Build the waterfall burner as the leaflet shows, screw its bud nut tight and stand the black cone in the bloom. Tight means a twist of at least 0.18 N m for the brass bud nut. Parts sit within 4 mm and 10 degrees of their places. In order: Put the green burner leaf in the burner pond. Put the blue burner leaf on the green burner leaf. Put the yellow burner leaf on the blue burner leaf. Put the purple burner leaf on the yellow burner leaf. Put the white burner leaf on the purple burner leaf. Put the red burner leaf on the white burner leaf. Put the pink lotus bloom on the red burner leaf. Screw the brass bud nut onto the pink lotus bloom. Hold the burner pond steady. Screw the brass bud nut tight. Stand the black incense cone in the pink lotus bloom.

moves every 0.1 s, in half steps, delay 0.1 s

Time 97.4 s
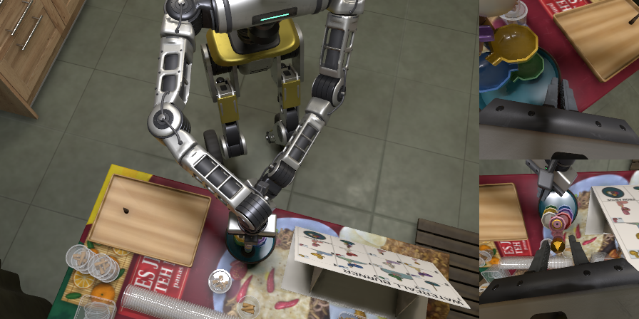C568 R509782314500600500600500503038e461731368 L500830337441570460445501584008e568779421

R500500500500460500500
hold
hold
R500500500500502500463
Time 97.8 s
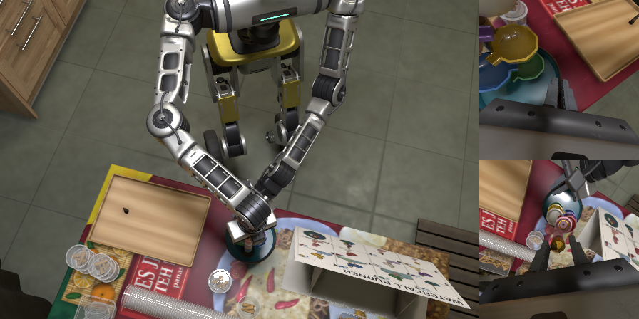C568 R509782314500600499592500540038e461731368 L500830337441570460445501584008e568779421

hold
hold
hold
R503502499500524500500
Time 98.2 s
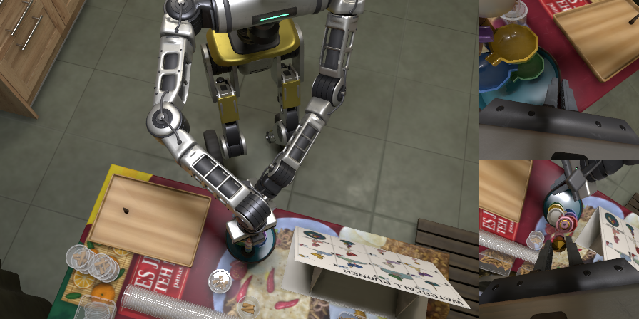C568 R509782314500600499592500539026e461731368 L500830337441571460445501584008e568779421

R503502499500568500500e507512500
R503502499500598500500
R502502501500608500500
R502502501501610498500
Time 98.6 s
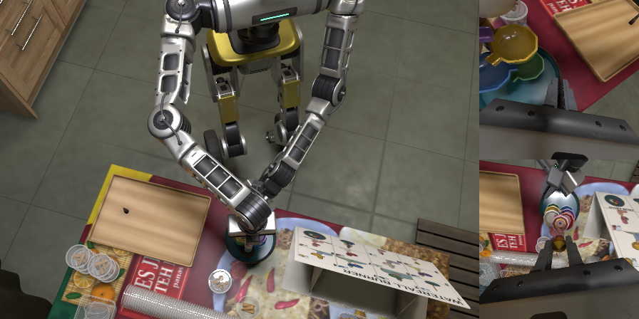C568 R509782314499600499600501497026e462732368 L500830337441571460445501583008e568779421

R502502501501612498500
R502502501500610500500
R502502501500610500500
R502502501501610498500
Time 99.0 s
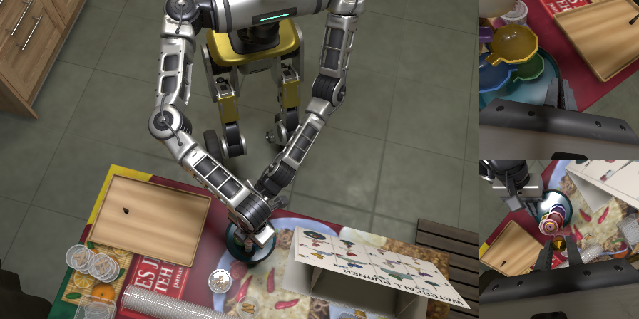C568 R509782314499600500565500424026e462733368 L500830337441571460445501583008e568779421

R502502501501610498500
R502502501500610500500
R503502502500608500500
R502502501501608498500
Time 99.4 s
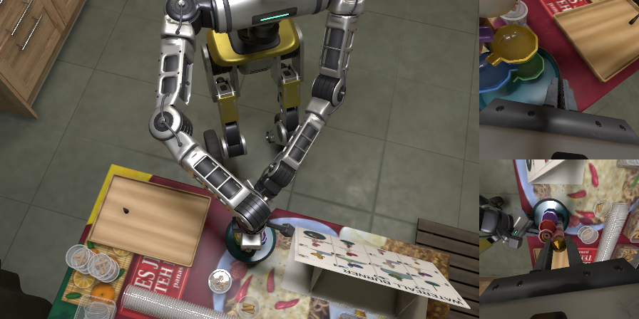C568 R509782314500600500487500401026e462734368 L500830337441571460445501583008e568779421

R502502501501610498500
R502502501501610498500
R503502502501608498500
R503502502501608498500
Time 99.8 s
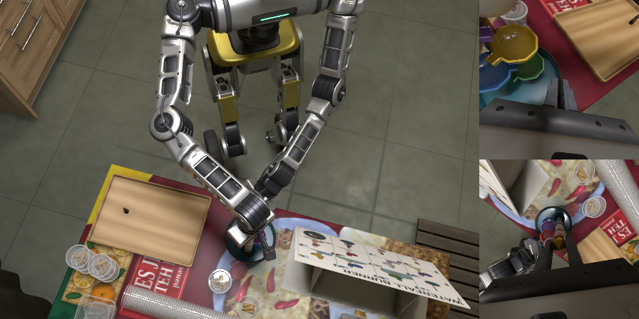C568 R509782314500600500418500443026e462735368 L500830337441571460445501583008e568779421

R503502502501610498500e506516502
R503502502501610498500
R503502502501608498500
R503502502501608498500
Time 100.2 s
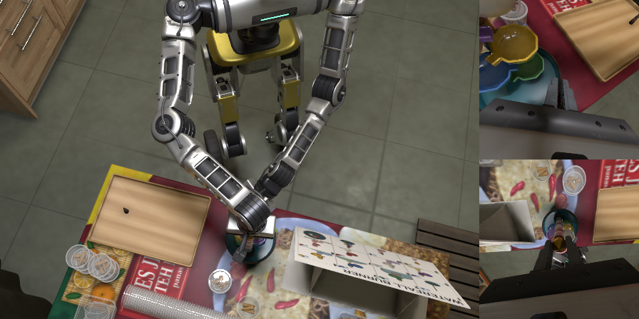C568 R509782314500600500402500522026e463738369 L500830337441571460445501583008e568779421

R503502502501610498500
R504502500501610498500
R503502502499608497500
R502502501498608499500
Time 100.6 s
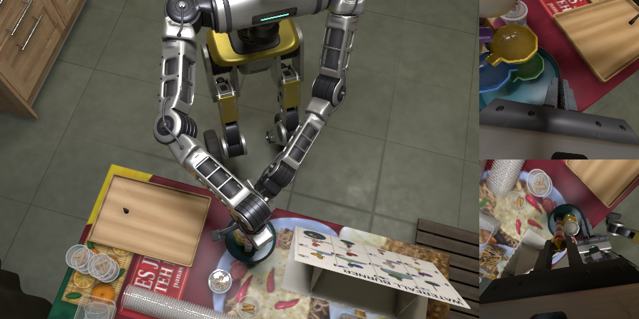C568 R509782314500600500450500587026e464739369 L500830337441571460445501584008e568779421

R502502501500610500500
R502502501500584500500
R502502501501540498500
hold
